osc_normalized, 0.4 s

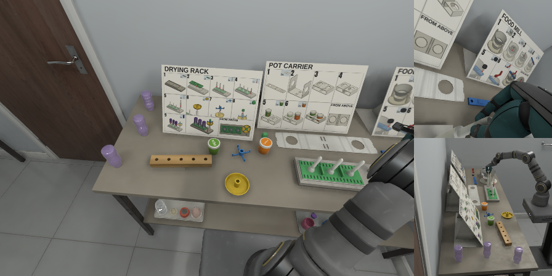R 447 -431 178, 0 0 -100, 75 -66 0, 0, tips 11 32 104, 13 49 104, 5 38 52. Base. Head 5 50. Camera 17 165 679, 64 6 -77, 9 -100 0

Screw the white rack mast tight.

[-0.005, -0.002, -0.002, 0.003, -0.003, -0.219, 1.00, 0.015, 0.036, -0.025, 0.010, -0.032, -0.019, 0.000, 0.000, 0.000, 0.000, 0.000, 0.000, 0.000, 0.000]
